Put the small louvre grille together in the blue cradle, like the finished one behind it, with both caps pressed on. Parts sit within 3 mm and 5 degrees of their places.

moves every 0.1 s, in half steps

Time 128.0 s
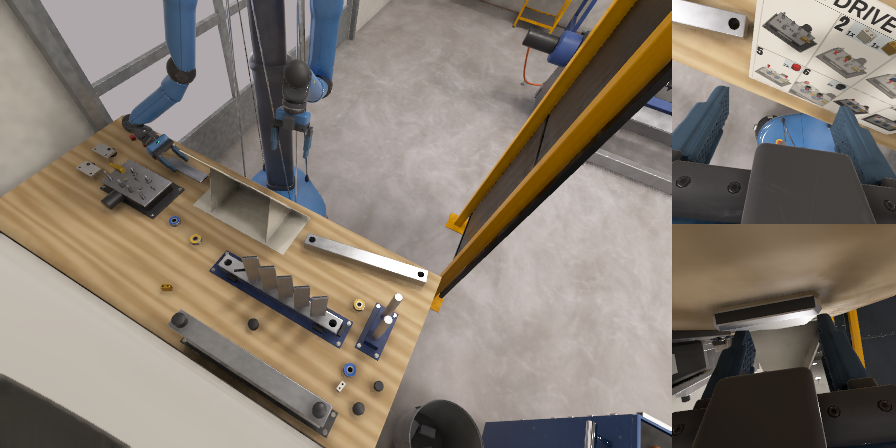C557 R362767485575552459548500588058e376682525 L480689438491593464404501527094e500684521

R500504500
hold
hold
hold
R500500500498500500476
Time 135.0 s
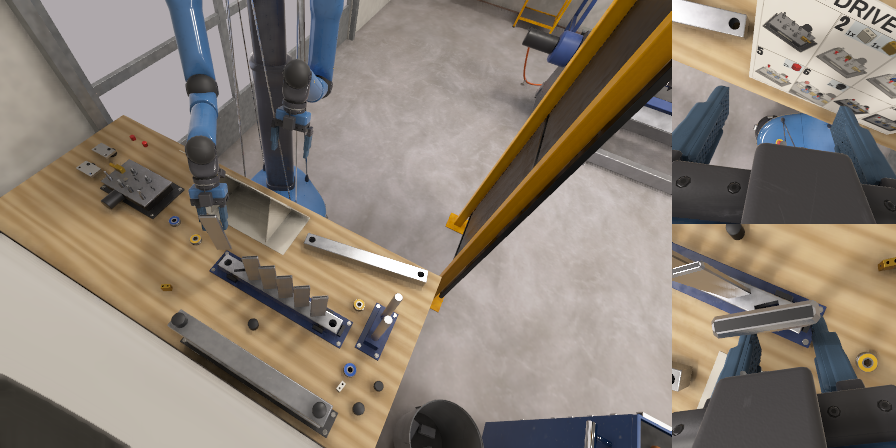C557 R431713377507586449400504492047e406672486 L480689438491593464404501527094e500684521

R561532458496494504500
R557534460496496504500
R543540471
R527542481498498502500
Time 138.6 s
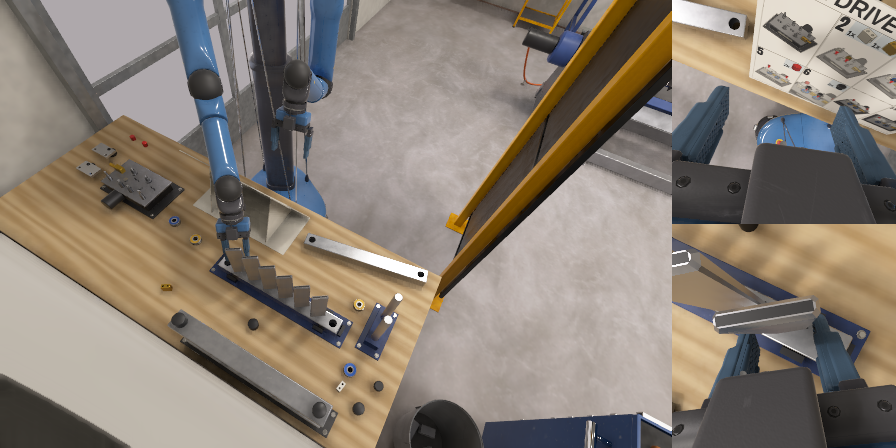C557 R443739368506585448401500488057e416657469 L480689438491593464404501527094e500684521

hold
hold
hold
hold
R498492506504500500500
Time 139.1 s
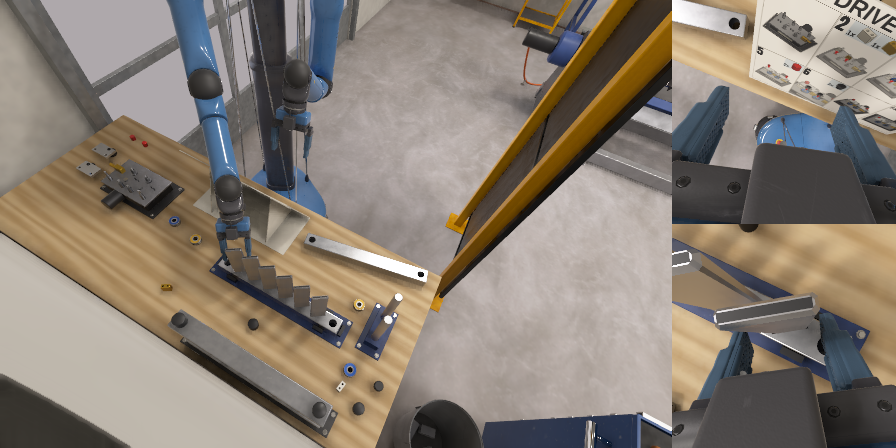C557 R443739368506585448401500488062e416657469 L480689438491593464404501527094e500684521

R498480512508500500500
R499466516512500502500
R499452518516500503500
R499442518518500503500
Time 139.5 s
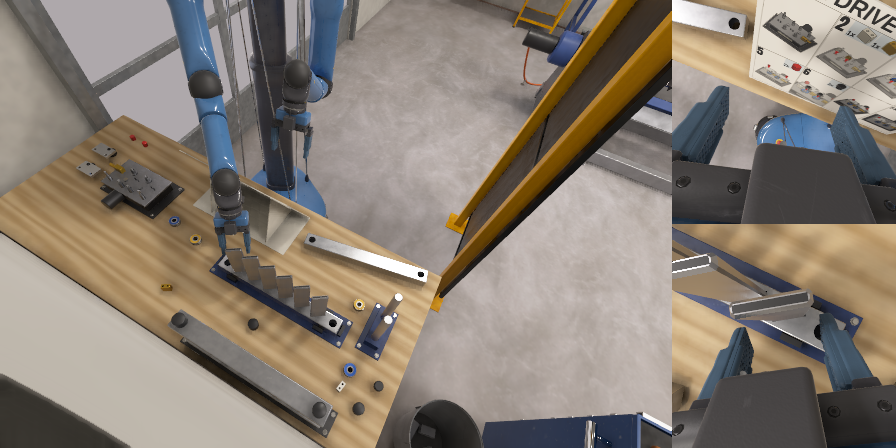C557 R442732371506589455401500488062e415660472 L480689438491593464404501527094e500684521

R501436516518498501500
R508438512518498501500
R518440511516496503500
R535446515512492504500
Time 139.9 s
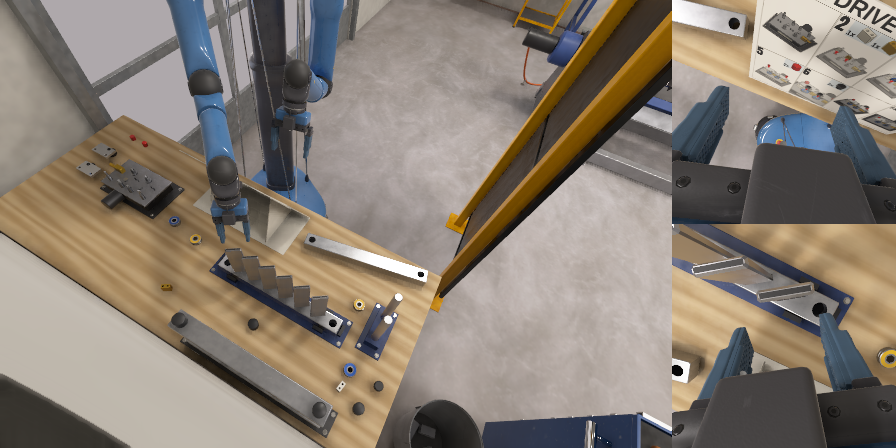C557 R444718374505594467401501486062e416658470 L480689438491593464404501527094e500684521

R549454518508490502500
R555460522506488502500
R553460520506488502500
R551462518504488500500
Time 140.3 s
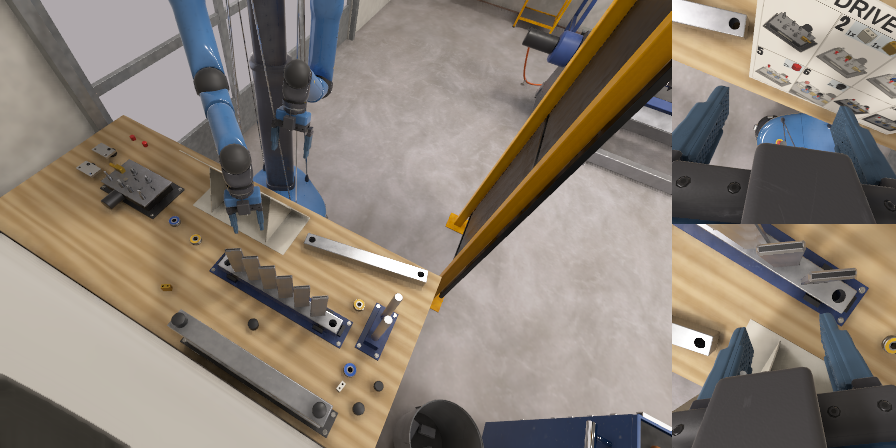C557 R456709378506596473402500478062e421655469 L480689438491593464404501527094e500684521

R545468517504490500500
R532474513504494502500
R520482509502496500500
R510492506
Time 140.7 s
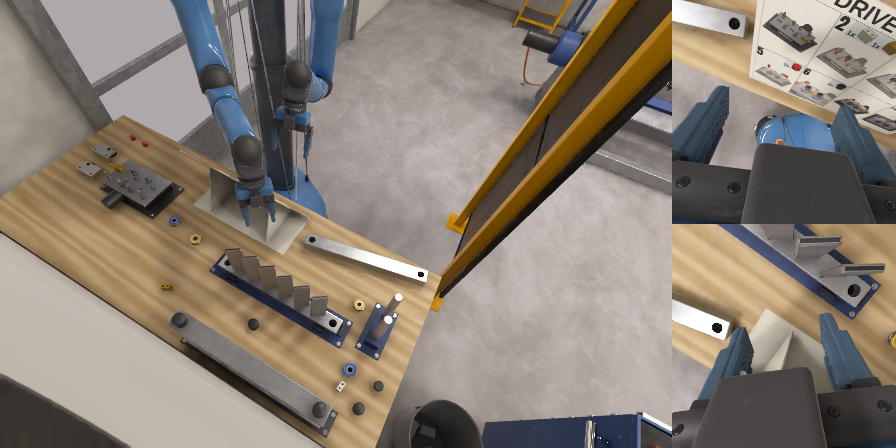C557 R463703381507597475404500473062e425653468 L480689438491593464404501527094e500684521

R502498502500498500500
hold
hold
R500500500
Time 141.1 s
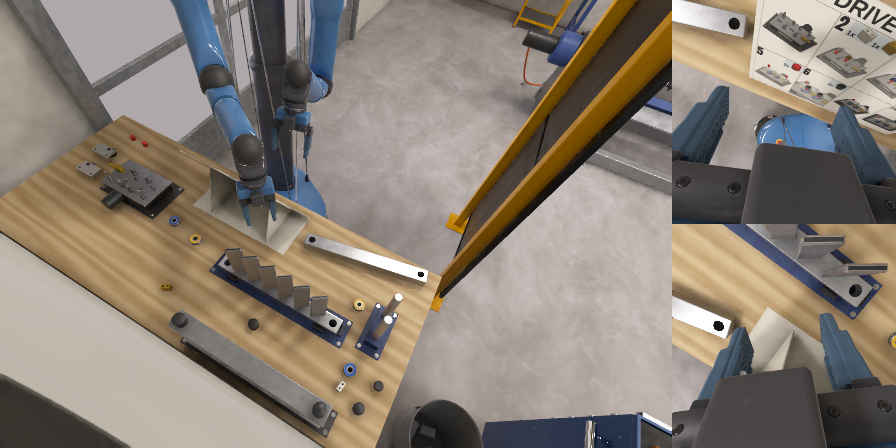C557 R464703381508597475404500472062e425653468 L480689438491593464404501527094e500684521

B501504498
B503510496
B506516493
B508522489
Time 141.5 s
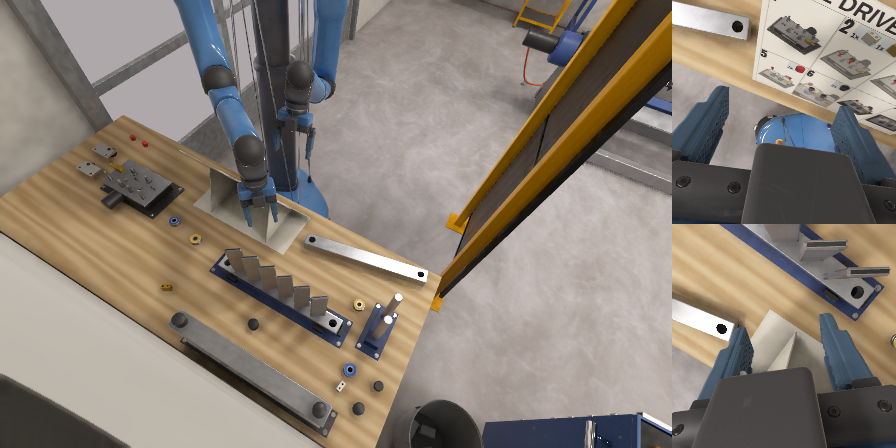C557 R465702380508597475404501473062e428653467 L482689436491593464404502529094e504684519

B510529486
B512534484
B514539481
B516545478
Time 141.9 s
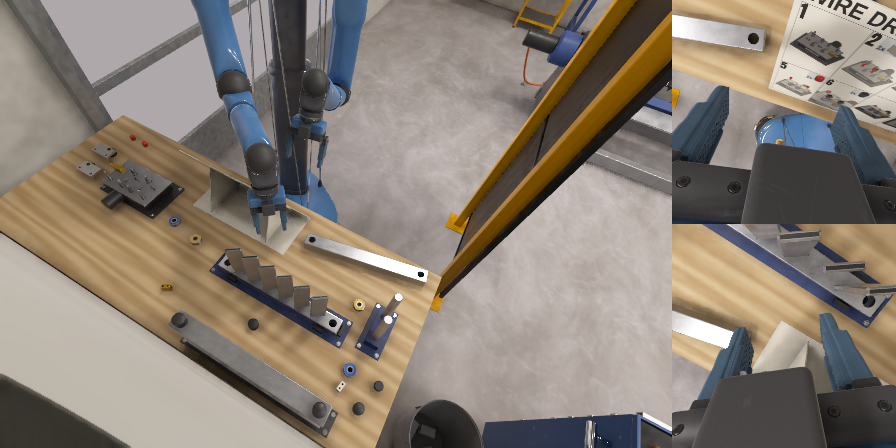C557 R473703373506597475402501479062e438653464 L493689429489593464406502534094e517684511

B517550476
B519553474
B521557473
B522560471
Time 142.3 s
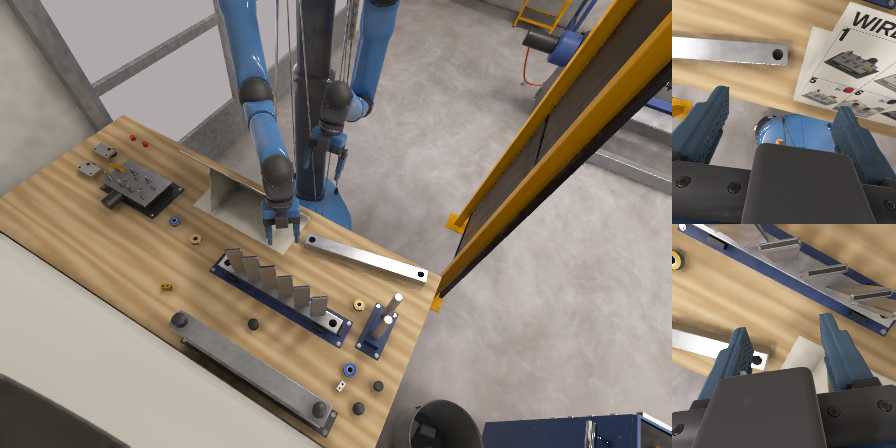C557 R482703363504597474401501487062e455653456 L507689417486593465409502542094e537684498

B522563470
B524565469
B524566468
B524566468
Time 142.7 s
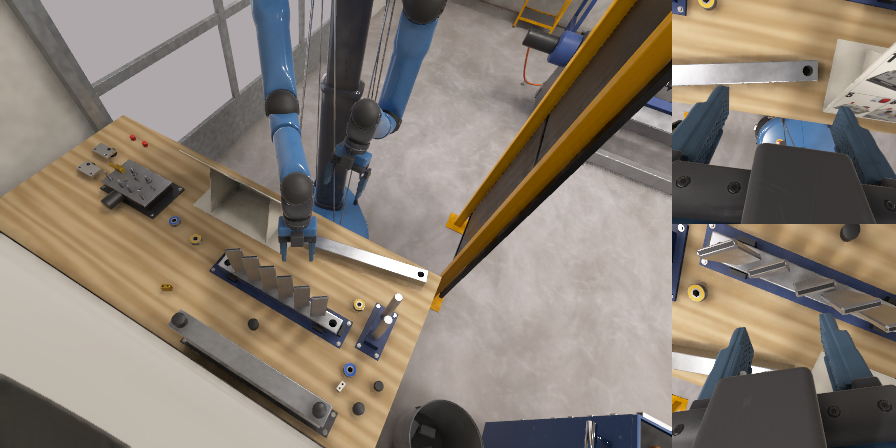C557 R493703350501597474400500496062e475653446 L523689402482593467414501550094e560684479

B524566468
B525566468
B524564469
B522562470
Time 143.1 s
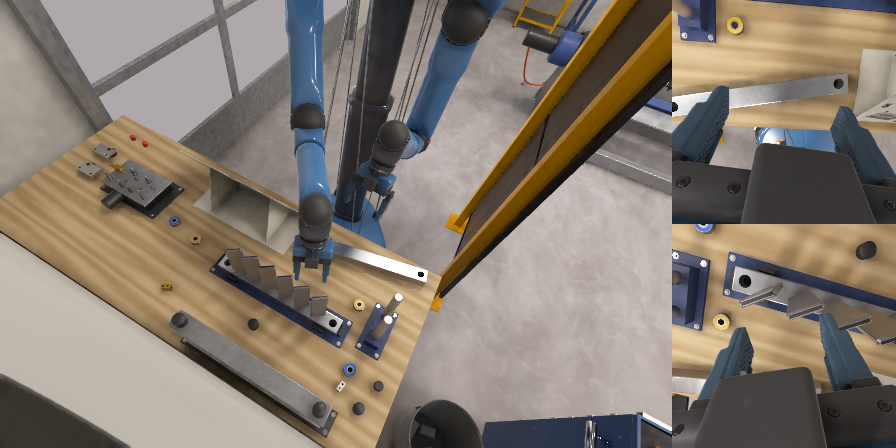C557 R502703336499597474400500506062e493653433 L537689384479593469419501558094e582684458

B521559471
B521556473
B519553475
B517549476
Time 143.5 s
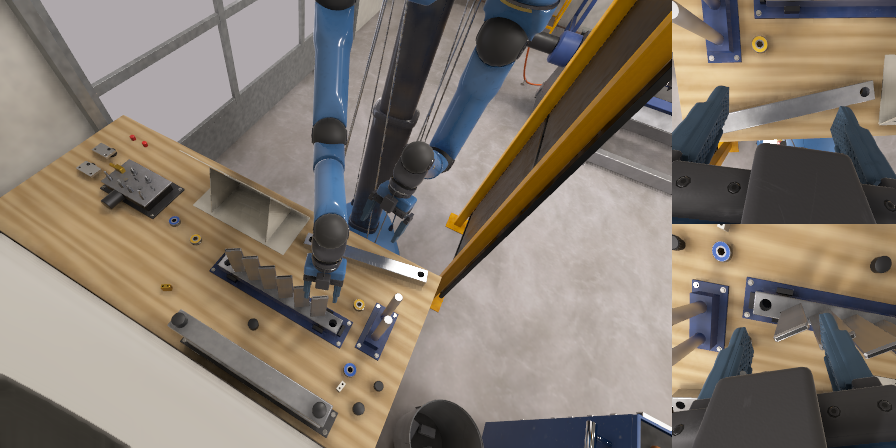C557 R509703324497597474401500514062e509653421 L548689369477593471424501565094e599684438

B515544479
B514539481
B512533484
B510527487
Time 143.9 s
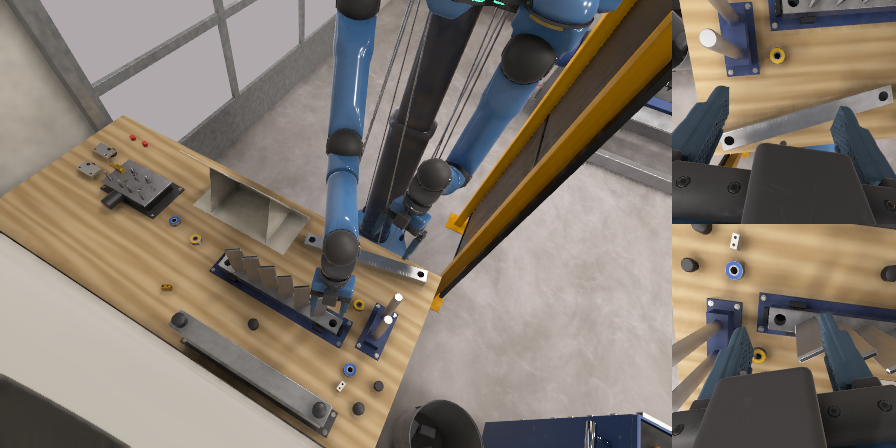C557 R513703315495597475402500520062e518653411 L554689358475593472428501569094e610684423

B507521490
B505515493
B503509496
hold
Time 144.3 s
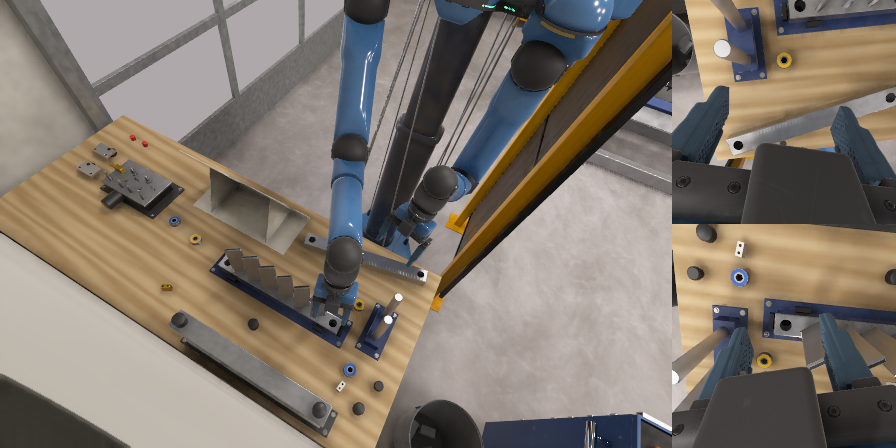C557 R514703312495597475402500522062e522653407 L556689354474593473429501570094e614684417

hold
hold
hold
hold
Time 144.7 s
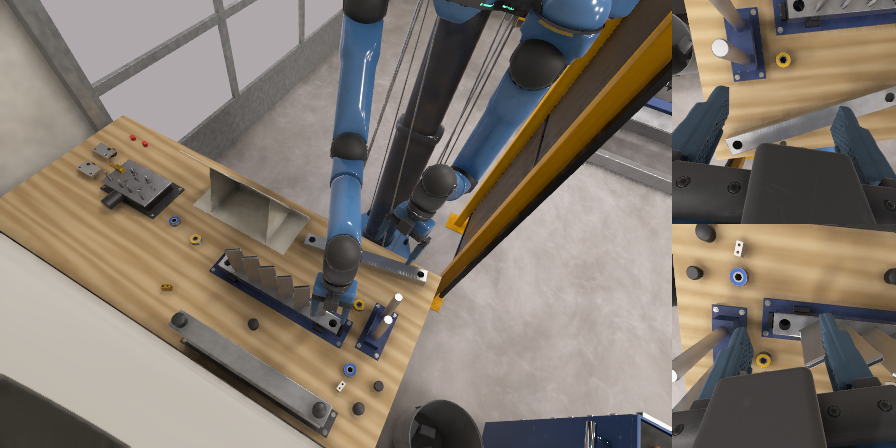C557 R514703312495597475402501522062e522653407 L555689354475593473429502570094e614684417

hold
R502500500500500500484 L508502488502498500460
L515506475502496498460
R508500504502498500500 L523510461502496498460
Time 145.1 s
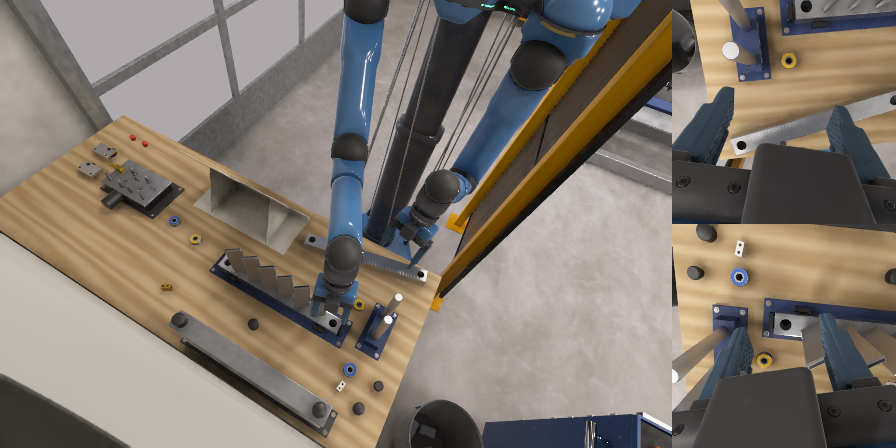C557 R514703312495597475402500522056e522653407 L558690350476593473428501569078e613684416

R520500507504496500500 L530512447504494498460
R536500513504494500500 L538514435506490496500
R549502518506492500500 L542516429506490496500
R557502522510488500500 L543516425506490496500
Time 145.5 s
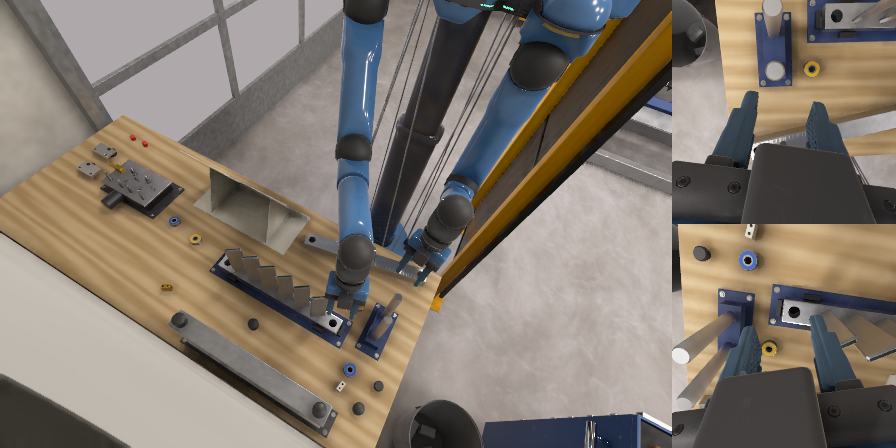C557 R523703316496598479401500516046e525654408 L566694335480595476423500564046e612682409

R561500524510488500500 L543516425506490496500
R563502526510488500500 L542516427506490496500
R563502526510488500500 L542516429504490496500
R563502526510488500500 L542516429504490496500
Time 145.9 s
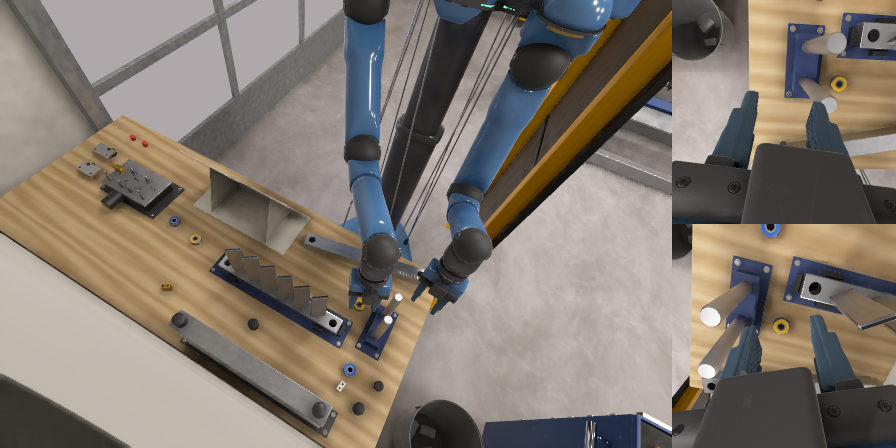C557 R537704321498599486400499507046e531655409 L575698319485597479419499558046e610679398

R563502526510488500500 L542518429506490496500
R565504524510486500500 L542518427506490496500
R565504524510486500500 L542518427504490496500
R563502524510488500500 L538514433504490496500
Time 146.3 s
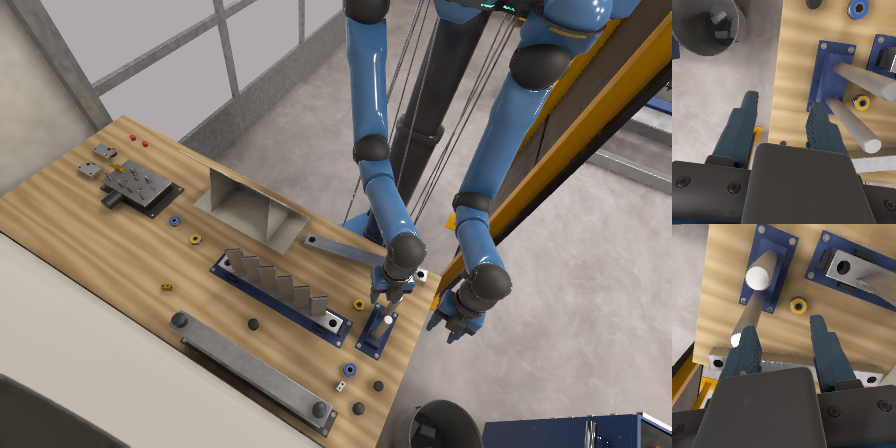C557 R551705326499600493400499496046e537654409 L584702302489598483415499552046e610675386

R561502524510490500500 L532512443504492496500
R553506522508490498500 L525508457502494496500
R541510519508492498500 L517506471502496498500
R526512513506494500500
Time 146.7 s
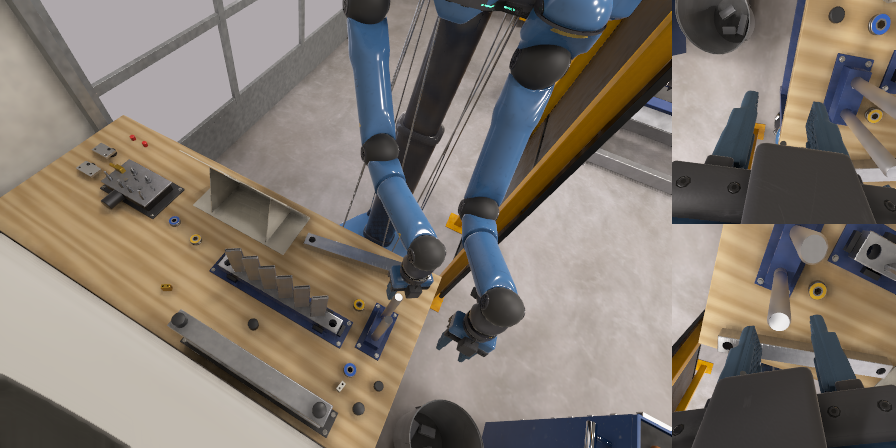C557 R562706330500600499401500490046e543653409 L589704293491599485413499548046e611670377

R516510505 L500498498
hold
hold
L500500500
hold
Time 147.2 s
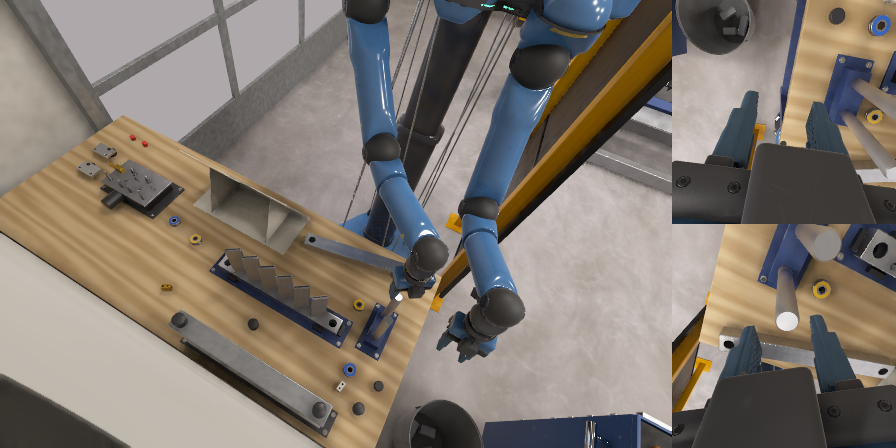C557 R563707330500600500401500489046e544652409 L589704293491599485413500549046e611670377

R500502500
R498514498
R494526496502500500500
R494538496
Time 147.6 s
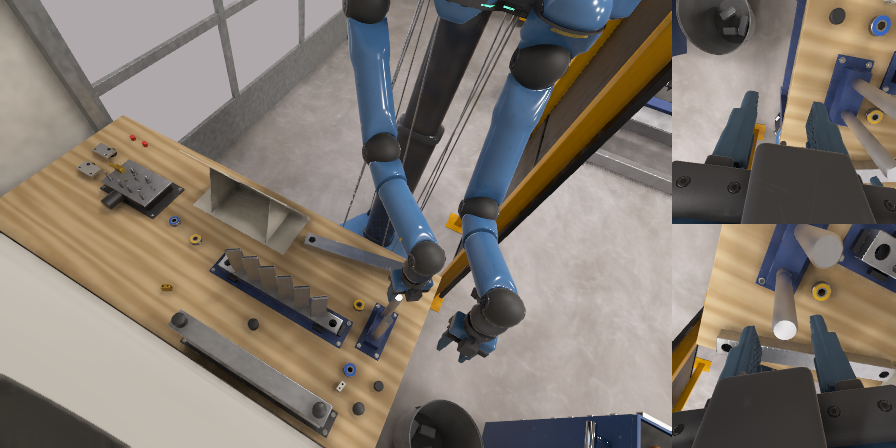C557 R563712330500600501401500489046e543652408 L589704293491598485413500548046e611670377

R498546498
R500548500
R500544502
R500534502
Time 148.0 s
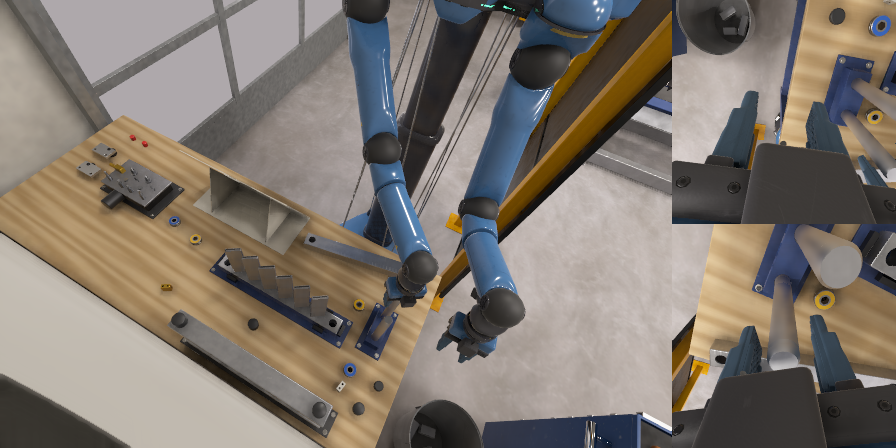C557 R562722330500600501401500489046e544650407 L589704293491598485413500548046e611670377

R502524500
hold
R500502500
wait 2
R500500502500500500464
hold
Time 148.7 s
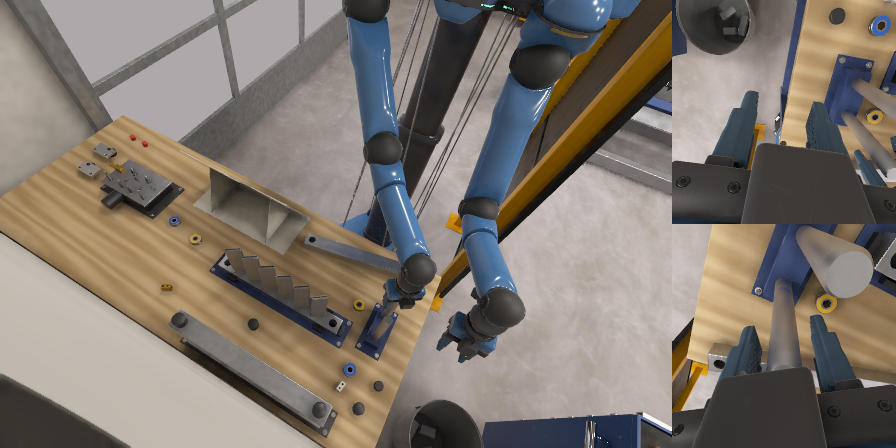C557 R562724330500600501401500489046e544649406 L589704293491599485413500548046e611670377

hold
hold
hold
hold
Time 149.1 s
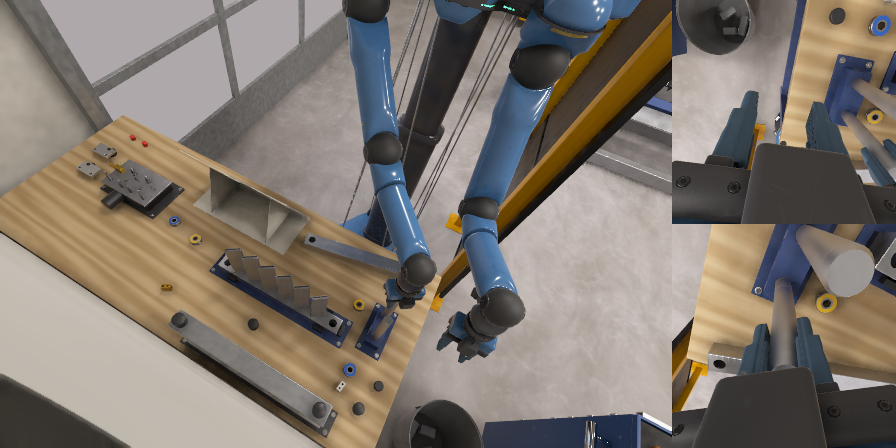C557 R563724330500600501401500489024e544649406 L589704293491598485413500548046e611670377

hold
hold
R500492500
R500482500
R500472500
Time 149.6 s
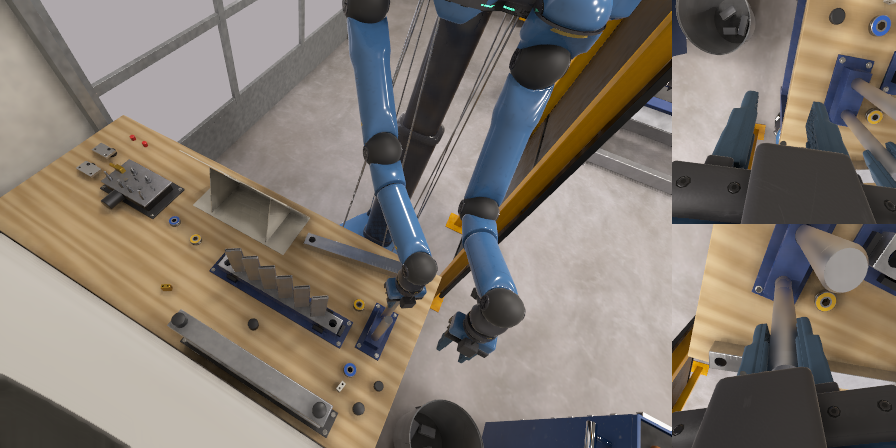C557 R563722330500600501401500489024e544650406 L589704293491599485413500548046e611670377

R500464500
R500460500
R500462502
R492470504
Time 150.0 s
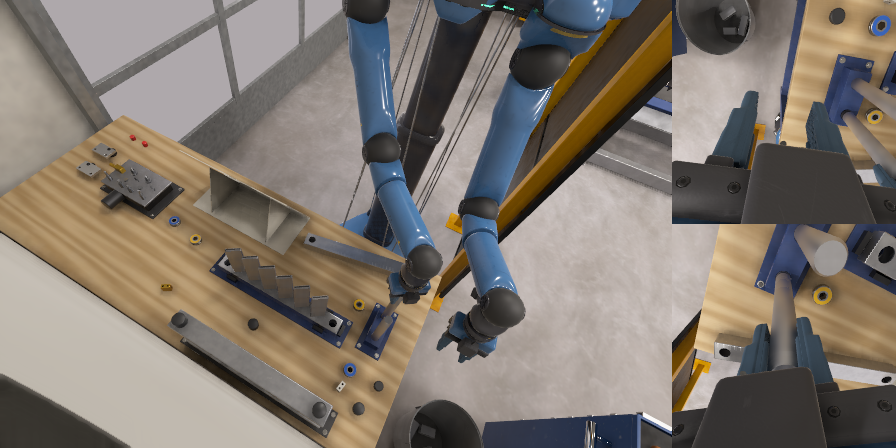C557 R562714330500600501401500489024e543651407 L589704293491598485413500548046e611670377

R482480509
R466482513
R453482518
R435490524
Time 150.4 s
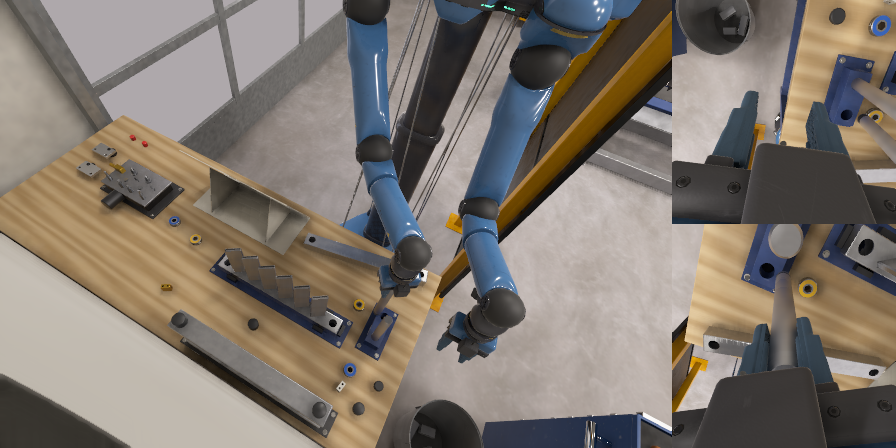C557 R554710333500600500401501489024e540656411 L589704293491599485413500549046e611670377

R423496529
R417500531
R417502531
R417502531
